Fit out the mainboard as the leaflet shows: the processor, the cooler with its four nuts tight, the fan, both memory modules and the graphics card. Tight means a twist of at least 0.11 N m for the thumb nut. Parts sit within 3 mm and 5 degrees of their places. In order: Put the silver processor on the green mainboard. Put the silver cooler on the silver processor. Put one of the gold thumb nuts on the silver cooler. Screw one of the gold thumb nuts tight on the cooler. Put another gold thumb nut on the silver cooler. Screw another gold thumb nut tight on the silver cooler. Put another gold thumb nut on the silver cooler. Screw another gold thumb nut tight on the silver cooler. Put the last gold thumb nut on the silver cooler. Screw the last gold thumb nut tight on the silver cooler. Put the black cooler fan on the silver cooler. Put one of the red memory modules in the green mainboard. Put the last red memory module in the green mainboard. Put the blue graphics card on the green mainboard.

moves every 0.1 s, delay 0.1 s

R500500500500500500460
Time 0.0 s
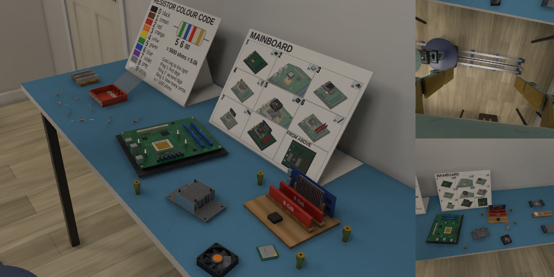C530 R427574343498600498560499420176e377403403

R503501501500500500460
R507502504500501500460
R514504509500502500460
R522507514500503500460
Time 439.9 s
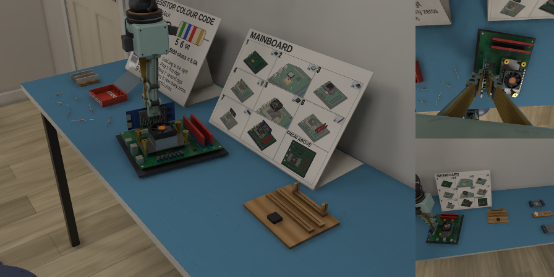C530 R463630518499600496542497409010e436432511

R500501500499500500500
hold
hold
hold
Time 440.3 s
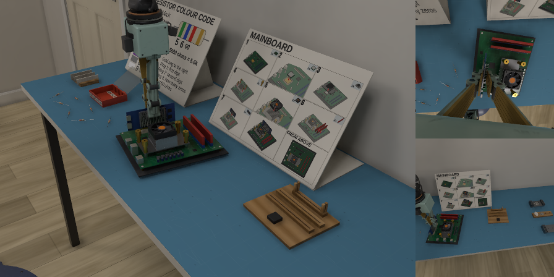C530 R463630518499600495542496409010e436432511

hold
R500500500
R501501500
hold
R501501500
hold
R500501500
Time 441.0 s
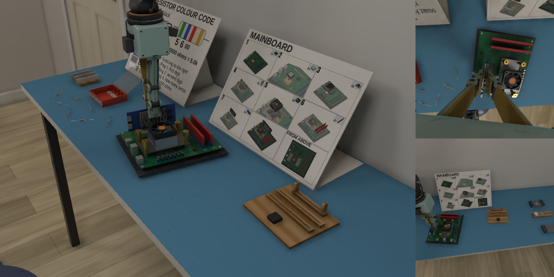C530 R464630518499600495542496409010e436433512

hold
hold
R500500500
R500501500
hold
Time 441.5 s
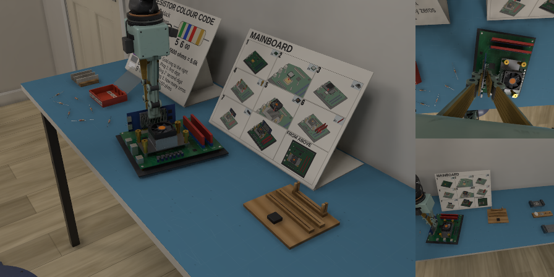C530 R463631518499600495542496409010e437433512

R500501499
R500501499500500500500
hold
R501501500
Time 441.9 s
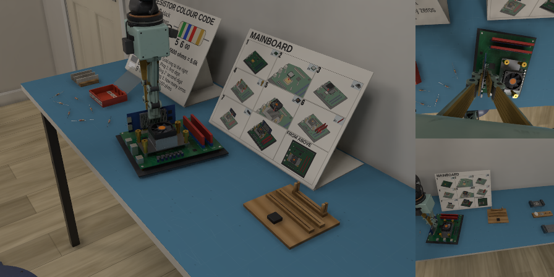C530 R463631518499600496542497409010e437434511

R501501500
R501502500
R500503500
R500503499
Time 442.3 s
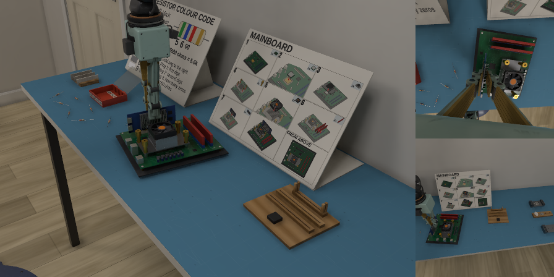C530 R464632518498600496542497409010e437434511

R500503499
R500504499
hold
R500505499
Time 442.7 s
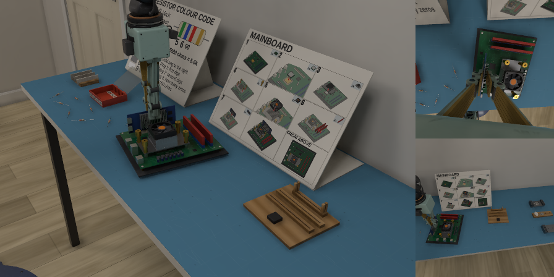C530 R463632518499600496542497409010e438434512

hold
R500506498
hold
R500507498
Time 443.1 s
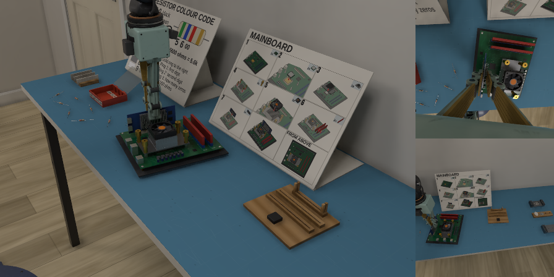C530 R463632518499600496542497409010e438434512

R500507499
R500508499
hold
R500500500500500500500
R500500499
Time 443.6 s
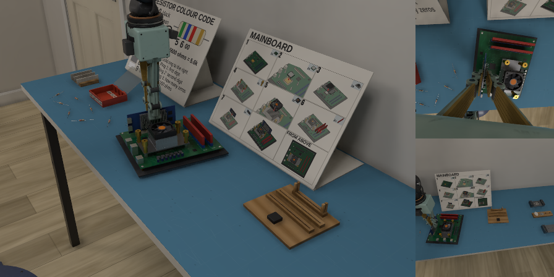C530 R463632518499600496542497409010e438434512

hold
hold
hold
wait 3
R501499499
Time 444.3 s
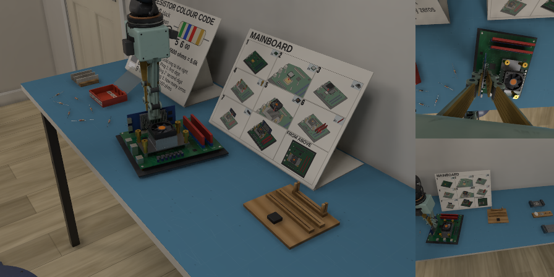C530 R463632518499600496542497409010e438434511

hold
hold
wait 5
R500498499
R500497500
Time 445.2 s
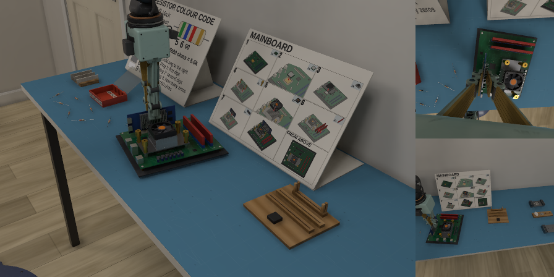C530 R463632518499600496542497409010e438434511

hold
hold
hold
hold
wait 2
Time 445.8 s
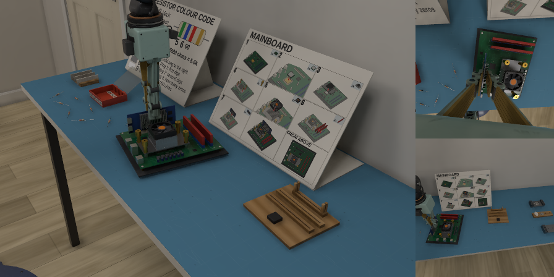C530 R463632518499600496542497409010e437434511

R500500500
hold
hold
hold
R500500500500500500529
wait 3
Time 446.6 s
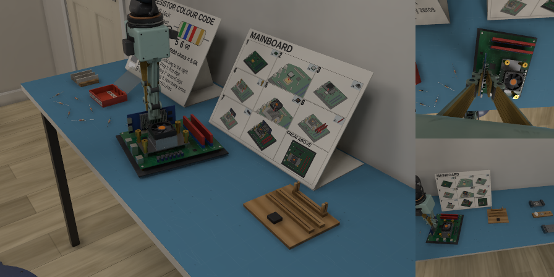C530 R463632518499600496542497409013e438434511

hold
hold
R500498500
R499493500
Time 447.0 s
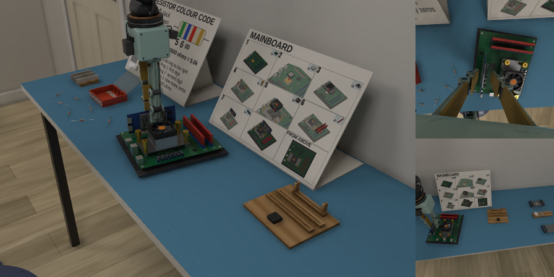C530 R463632518499600496542497409040e438434511

R499487500499500500500
R500481500
R501477500
R501473500
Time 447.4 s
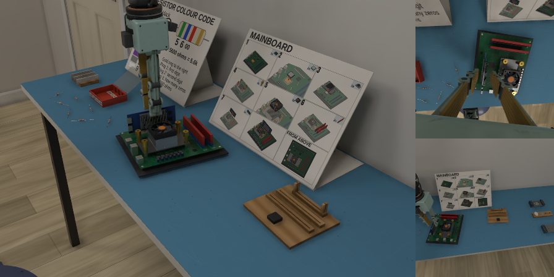C530 R463626518499600495542496409040e434430511

R500470499
R500468497
R499468492501500501500
R499469486
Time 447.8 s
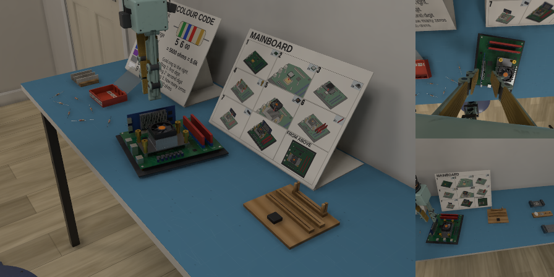C530 R463613517499600496542496409040e425421507

R500471481
R498473479
R498476478500500501500
R498478478500500501500
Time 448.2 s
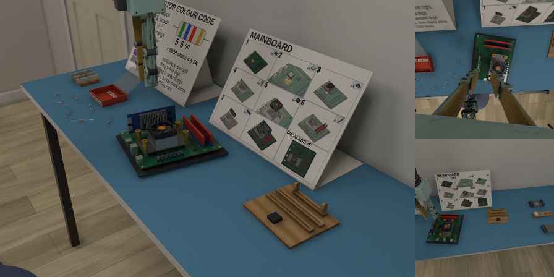C530 R463601509499600497542498409040e416411499

R498479479500500501500
R498481482500500501500
R500483484
R500488489
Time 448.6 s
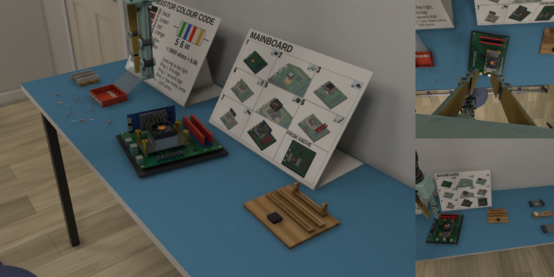C530 R462592501498600498542499409040e409405490

R501493494
R501497498
R500499499
hold
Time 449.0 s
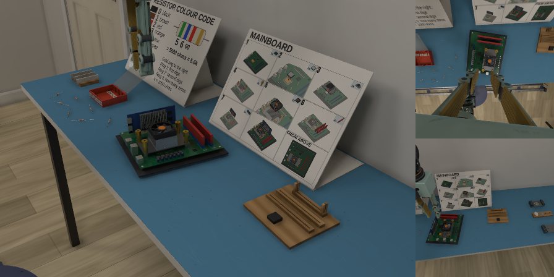C530 R462590499498600498542499409040e407403488

hold
hold
hold
hold
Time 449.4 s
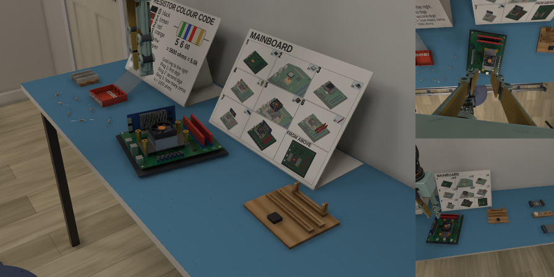C530 R462590499498600498542499409040e407403488

hold
hold
hold
hold
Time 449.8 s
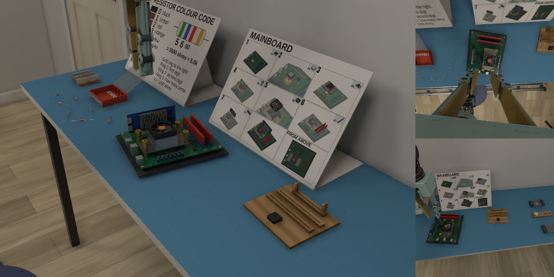C530 R462590499498600498542499409040e407403488

done
